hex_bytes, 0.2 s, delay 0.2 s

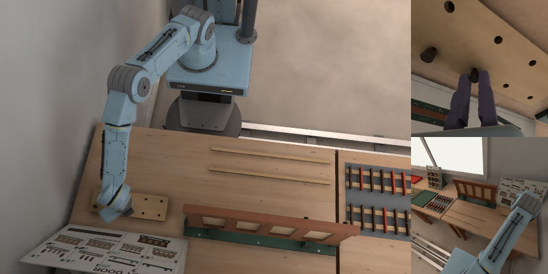R -294 1247 295, 0 100 1, 80 0 61, 11. Base. Camera 1287, -2 91 41, 100 2 0

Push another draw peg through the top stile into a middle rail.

801800727800800800FEA800800800
